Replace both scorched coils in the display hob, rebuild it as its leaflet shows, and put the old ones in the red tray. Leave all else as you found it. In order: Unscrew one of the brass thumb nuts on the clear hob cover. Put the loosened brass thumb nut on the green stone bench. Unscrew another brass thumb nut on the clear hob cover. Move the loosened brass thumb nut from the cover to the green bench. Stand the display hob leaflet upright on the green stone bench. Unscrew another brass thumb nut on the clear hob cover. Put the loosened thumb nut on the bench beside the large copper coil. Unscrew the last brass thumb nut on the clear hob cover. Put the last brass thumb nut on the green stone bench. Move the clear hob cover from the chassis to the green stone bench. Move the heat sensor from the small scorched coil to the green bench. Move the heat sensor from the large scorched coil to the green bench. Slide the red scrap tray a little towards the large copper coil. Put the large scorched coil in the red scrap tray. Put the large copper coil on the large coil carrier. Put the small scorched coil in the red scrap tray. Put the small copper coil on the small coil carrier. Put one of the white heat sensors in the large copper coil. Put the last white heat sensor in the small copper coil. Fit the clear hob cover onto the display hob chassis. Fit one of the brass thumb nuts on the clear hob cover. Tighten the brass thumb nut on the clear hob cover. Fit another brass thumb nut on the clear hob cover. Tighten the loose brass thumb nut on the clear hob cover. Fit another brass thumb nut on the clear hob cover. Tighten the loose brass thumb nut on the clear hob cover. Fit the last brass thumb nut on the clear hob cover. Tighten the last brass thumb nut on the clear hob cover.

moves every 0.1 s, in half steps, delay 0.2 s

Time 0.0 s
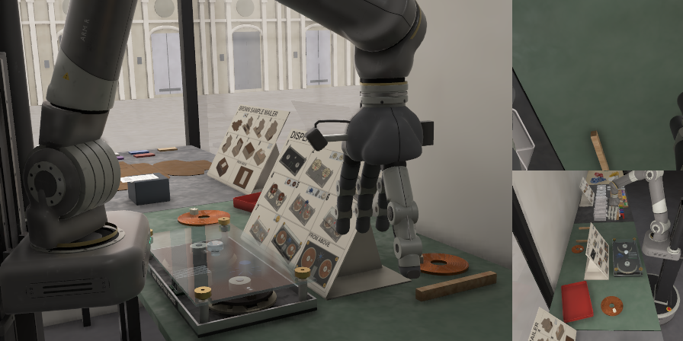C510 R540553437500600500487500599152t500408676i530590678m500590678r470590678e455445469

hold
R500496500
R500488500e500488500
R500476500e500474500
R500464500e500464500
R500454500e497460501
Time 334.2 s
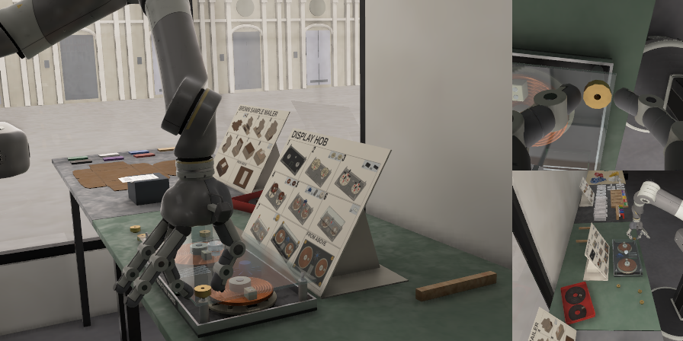C510 R475582475500600500423500436031t500472676i530624658m500526678r470624657e444447542

R500500500500392500500r500505496
R500500500500392500500
R498498499500392500500r500502498
R498498499500394500500
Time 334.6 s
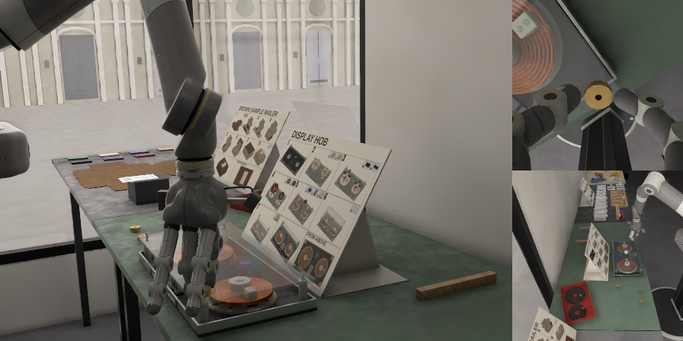C510 R475582475500600500496500400031t500472676i530624657m500526678r470624658e441438530

R500498500500394500500
R500500500499392502500
R500500500499394502500
R500498500500394500500
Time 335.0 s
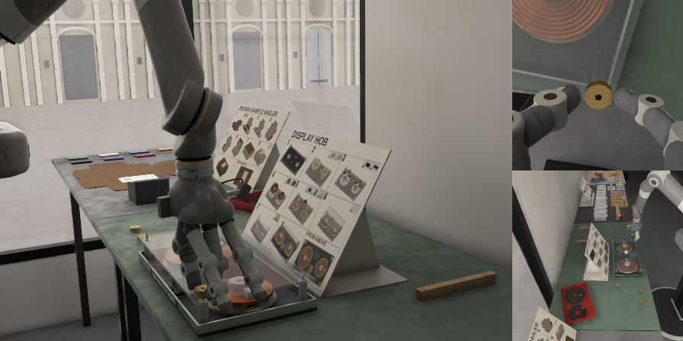C510 R475582475500600500572500431031t500472676i530624657m500526678r470625656e437432519

R500498500502392501500e485486457
R500500500502392501500
R499502502500394500500
R498500499500394500500
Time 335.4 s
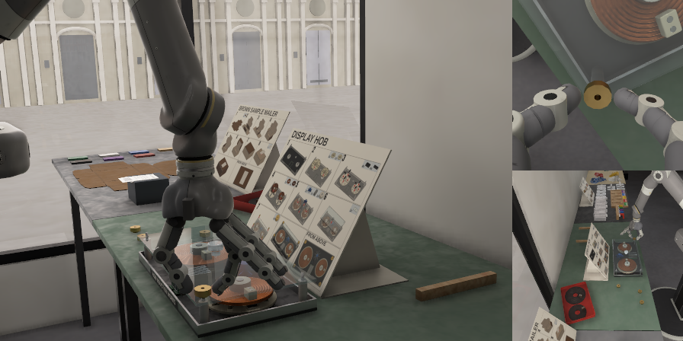C510 R475582475500600500600500508031t500472676i530624657m500526678r470625656e434429509

R498498499500394500500
R500498500500394500500
R500500500500392500500
R500500500500392500500
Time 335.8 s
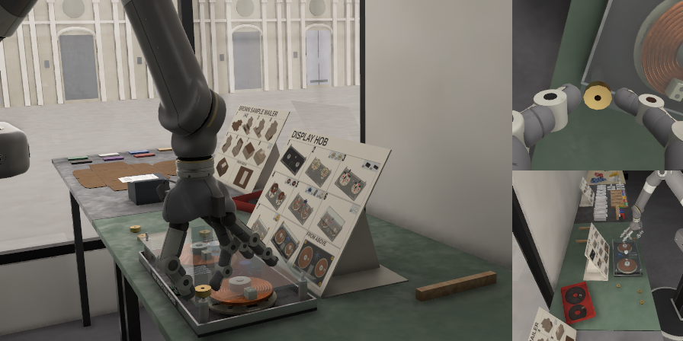C510 R475582475500600500561500579031t500472676i530624657m500526678r470625656e430428499

R500500500500394500500e488500465
R500500500500394500500
R502500501500394500500
R500500500502394501500
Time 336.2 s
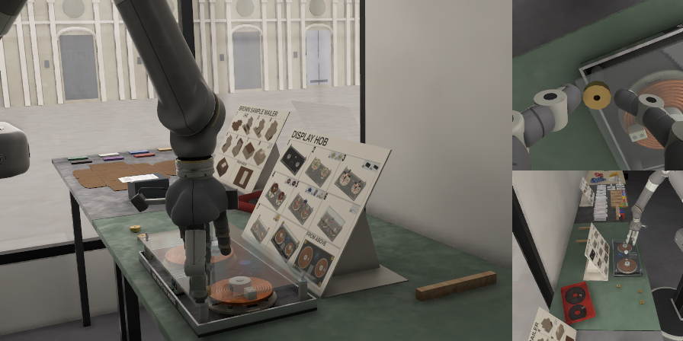C510 R475582475500600500481500598031t500472676i530624657m500526678r470625656e427427490

R500500500500422500500
R500502500500468500500
R499502502500494500500
R500500500
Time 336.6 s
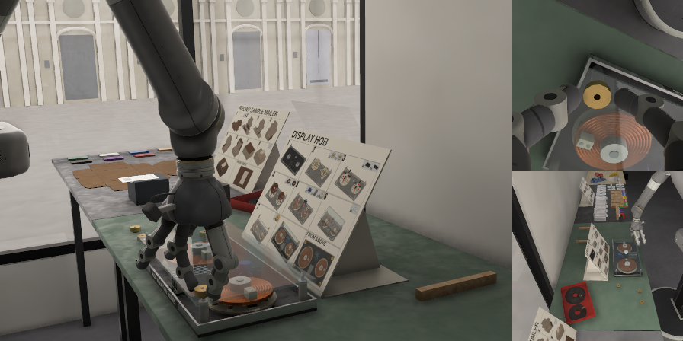C510 R475582475500600500424500566031t500472676i530624657m500526678r470625656e425428484

Rt500501500
Rt500505500m500496500
hold
Rt500505500m500496500
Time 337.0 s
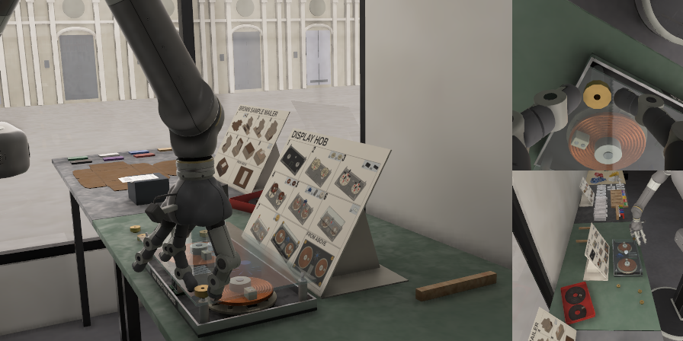C510 R475582475500600500424500565030t500472676i530624657m500526678r470625656e425428484

Rt500501500m500500501
Rt500503499i500498501m500495499r500498502
Rt500507497i500493506m500489496r500493506
Rt500510496i500492506m500485494r500493506
Ri500492506r500492506
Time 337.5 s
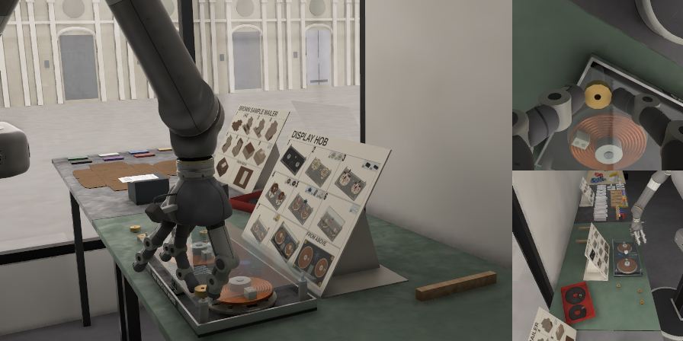C510 R475582475500600500424500565023t500476676i530623658m500522678r470624657e425428484

R500500500500530500500t500510497i500492506m500486495r500492506
R499500502500574500500i500492505r500492506
R499498502500602500500t500510497i500492505r500492505e516496541
R499500502500610500500i500492505r500492505
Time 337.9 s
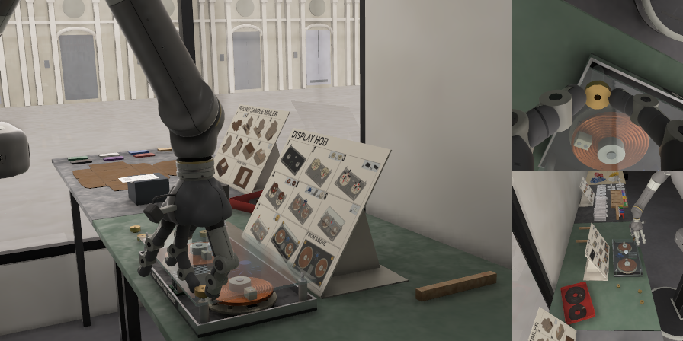C510 R475582475500600500437500578020t500477675i530613666m500521677r470614665e426428487

R499500502500610500500i500492505r500492505
R497500501500608500500i500492504r500492505
R499500502500608500500i500491504r500492504
R499500502502610501500e516504545
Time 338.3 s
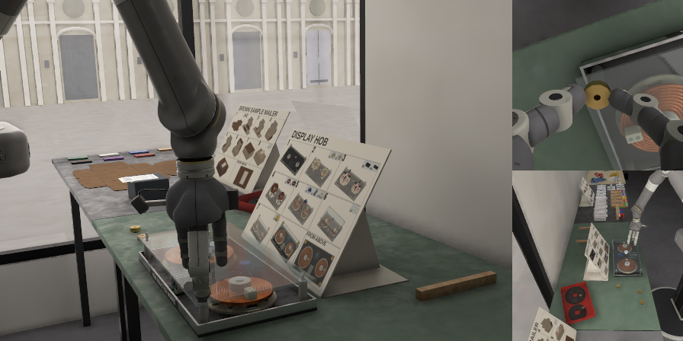C510 R475582475500600500516500599020t500477675i530603672m500521677r470604672e429428496

R499500502502610501500
R499500502500608500500i500498501r500496501
R499500502500608500500
R499500502500610500500
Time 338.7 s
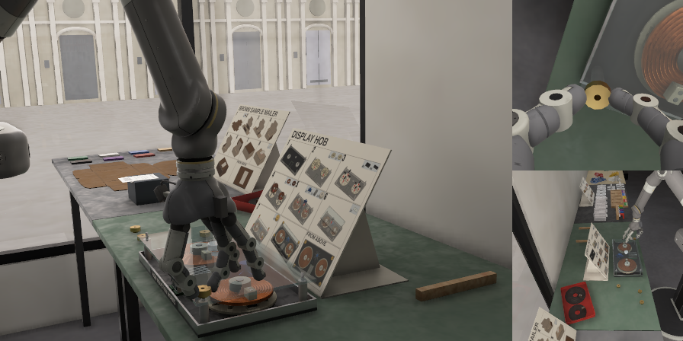C510 R475582475500600500585500553020t500477675i530596675m500521677r470597675e433429505

R499500502500608500500
R499500502500608500500
R499500502500608500500
R499500502500608500500
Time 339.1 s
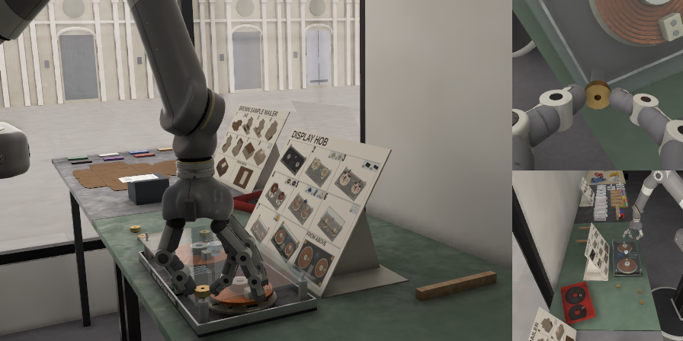C510 R475582475500600500596500471020t500477675i530595676m500521677r470594676e436431515

R499500502500610500500e518526558
R499500502500610500500
R499500502500608500500
R500500500500608500500
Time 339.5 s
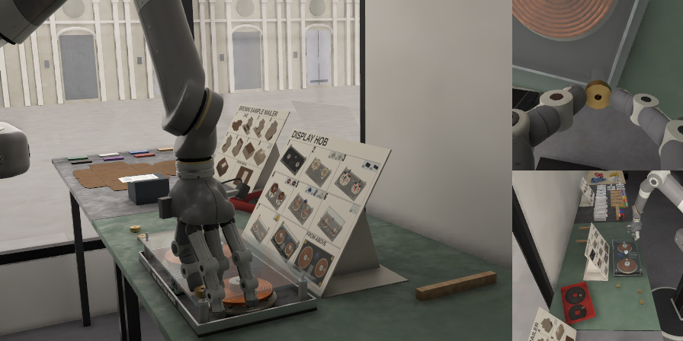C510 R475582475500600500541500409020t500478675i530595676m500521677r470594676e440437527

R500500500500608500500
R500500500500608500500
R500500500500610500500
R500500500499610502500
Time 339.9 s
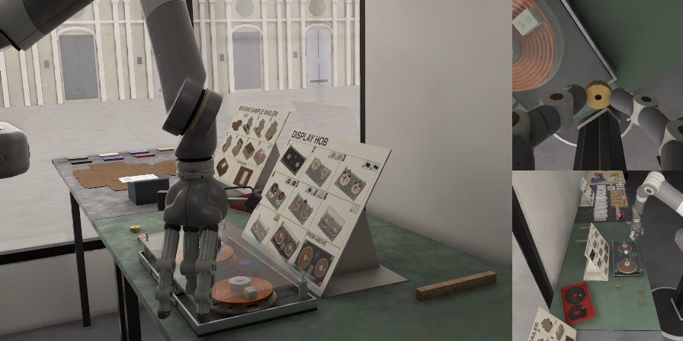C510 R475582475500600500459500409020t500478675i530595676m500521678r470594676e443444538

R500502500499608502500
R500502500498608499500
R497500501498608499500
R497500501500606500500
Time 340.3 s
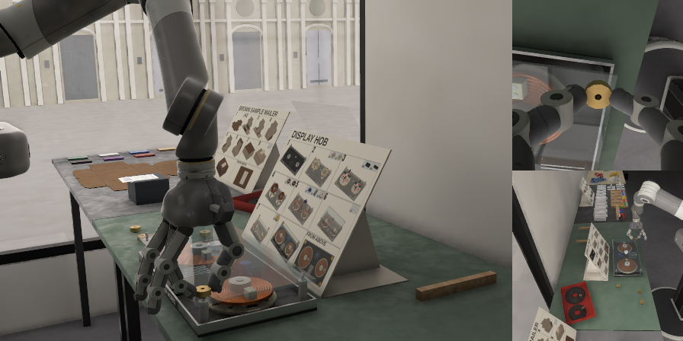C510 R475582475500600500405500470020t500478675i530595676m500521677r470594676e445454549

R500502500500604500500e507552537
R500500500500604500500
R497500501500604500500
R497502501500604500500
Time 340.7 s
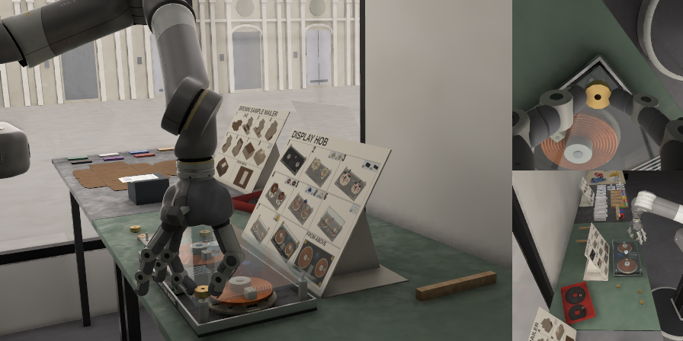C510 R475582475500600500413500550020t500477675i530595676m500521677r470594676e447465557

R499500502502586501500
R499500502502544501500
R498500499500512500500
hold
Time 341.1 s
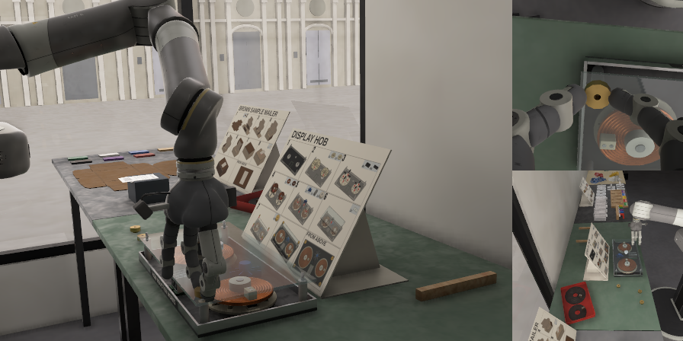C510 R475582475500600500465500594020t500477676i530595676m500521677r470594676e447472561

R499500502
Rt500506498m500491497
R499500502500496500500t500501500m500499500
R499500502500490500500t500499500m500501500
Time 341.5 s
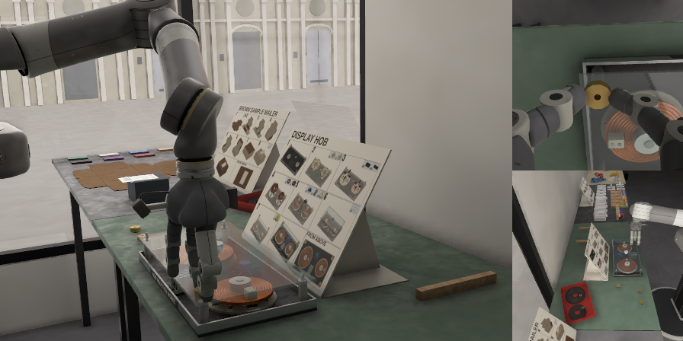C510 R475582475500600500467500594020t500477676i530595676m500521677r470594676e447472561

R500500500502480501500t500498500m500503500
R500500500502462501500t500497500m500504500
R500500500500436500500
R500498500500416500500t500498500i500504498r500504498
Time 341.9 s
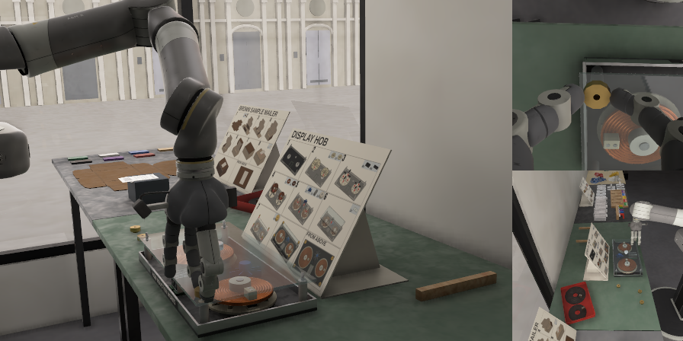C510 R475582475500600500451500587026t500474676i530595676m500524678r470594676e447470559

R500498500500404500500e497462479
R498500499500398500500i500509496r500509496
R500500500500394500500i500517491r500518491
R500498500500394500500t500499500i500519489m500501500r500519489
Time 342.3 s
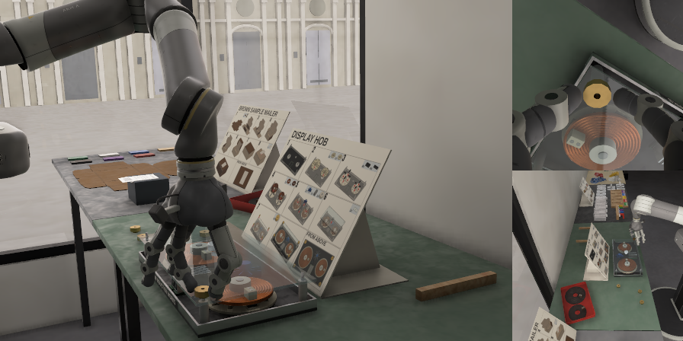C510 R475582475500600500410500543030t500472676i530598674m500526678r470597674e447461554

R500498500500392500500i500516489r500515489
R500498500500392500500i500510492r500506495
R500498500500392500500i500506494
R498498499500392500500i500504496
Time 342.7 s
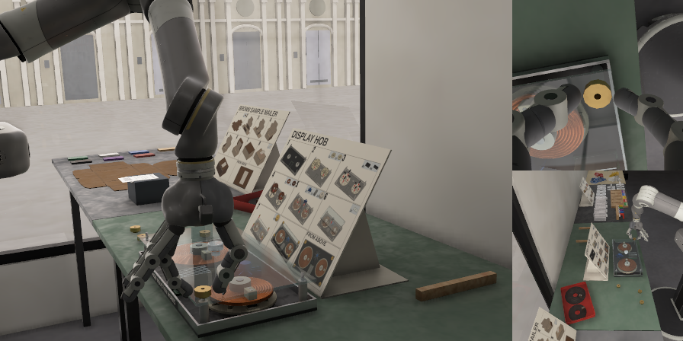C510 R475582475500600500408500461031t500472676i530619662m500526678r470616665e445450546

R498500499500392500500r500505496
R500500500500394500500r500505496
R500498500500394500500r500505496
R500498500502392501500r500505495
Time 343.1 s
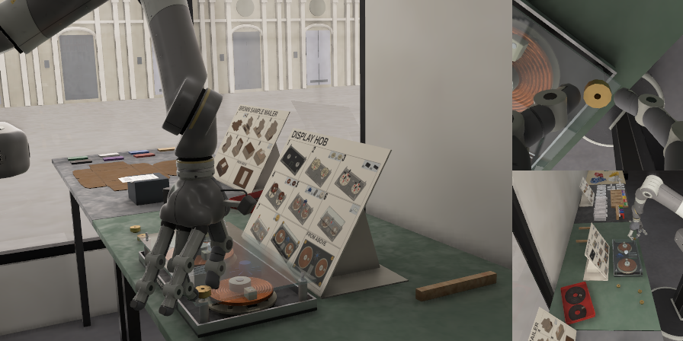C510 R475582475500600499467499405032t500471676i530624657m500526678r470618663e442441535

R500498500502392501500r500504496
R500500500500394500500i500501500r500504496e486476455
R500500500500392500500r500503497
R499498502500392500500
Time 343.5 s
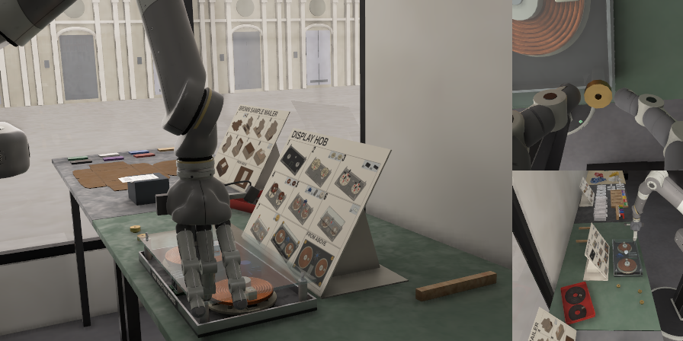C510 R475582475500600500549500413032t500471676i530624657m500526678r470620661e439435524

R498498499500394500500
R498500499502394501500r500503497
R500500500502392501500r500503497
R501500498500392500500r500503497
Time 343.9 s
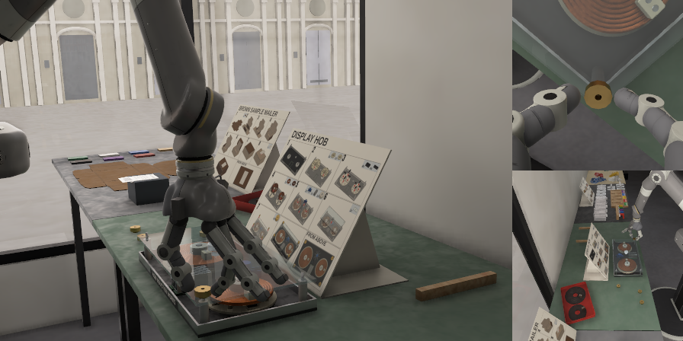C510 R475582475500600500598500478032t500471676i530625657m500526678r470619662e435430512

R500500500500394500500r500506494
R500498500500394500500e486494464
R500498500500394500500
R500500500500394500500
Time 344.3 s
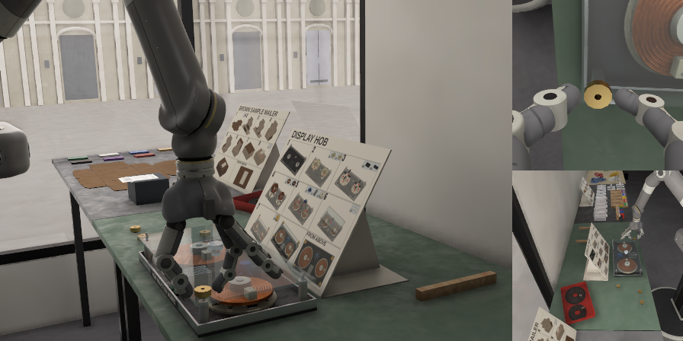C510 R475582475500600500581500559032t500471676i530625657m500526678r470618663e432428503

R500500500500392500500
R500500500500392500500
R500500500500394500500
R500500500500394500500
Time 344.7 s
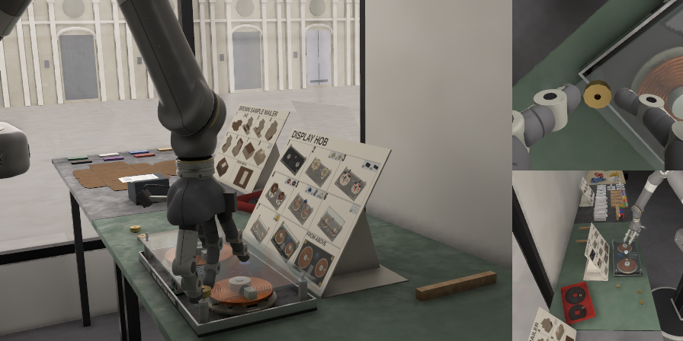C510 R475582475500600500510500599032t500471676i530625657m500526678r470619662e428427493

R500500500500392500500
R500502500500406500500e490504471
R500502500500450500500
R499500502500486500500
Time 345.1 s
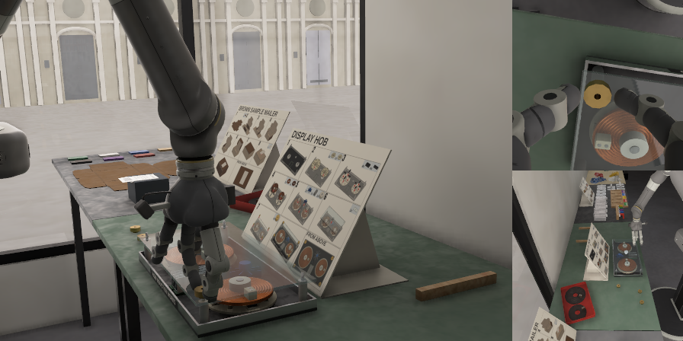C510 R475582475500600500434501575032t500471676i530625657m500526678r470619662e425428485

hold
hold
Rt500506500m500495500
hold
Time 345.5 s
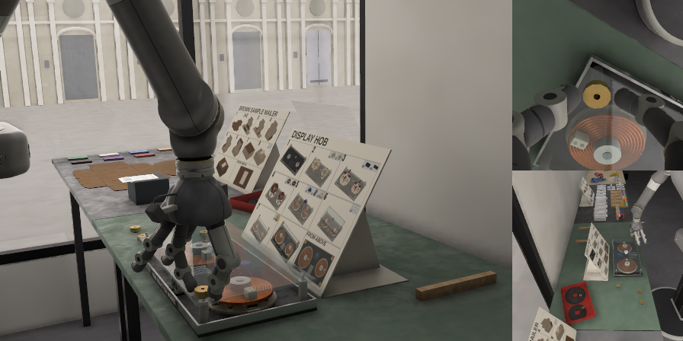C510 R475582475500600500424501565032t500471676i530625657m500526678r470619662e425428485

Rt500506500m500495500
R500500500t500502499m500499499
Rt500505498i500498502m500493498r500504497
Rt500509496i500494505m500487495r500499500
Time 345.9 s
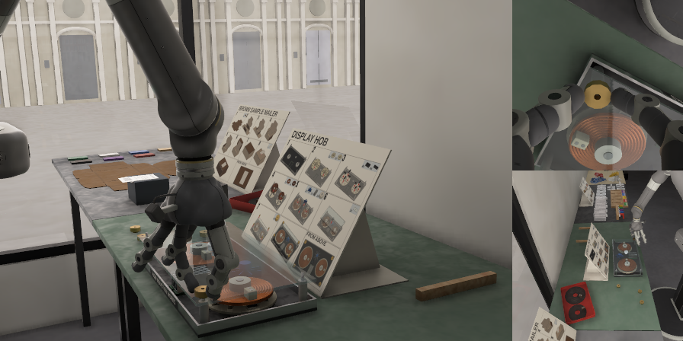C510 R475582475500600500424501565024t500475676i530625657m500523678r470619662e425428485

R500500500500514500500t500510496i500492507m500485494r500495504
R500500500500558500500t500511497i500492506m500485495r500492506
R500500500500594500500t500510497i500492506r500492506
R500498500500608500500i500492506r500492505
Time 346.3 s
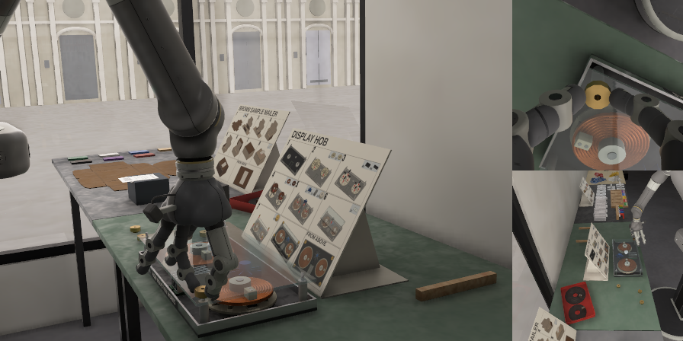C510 R475582475500600500438500579021t500477675i530617663m500521677r470615665e426428487

R499498502500610500500i500492505m500485495r500492505
R500500500500608500500i500492505r500492505
R500500500500608500500r500492504e516502544
R500500500500610500500i500493504
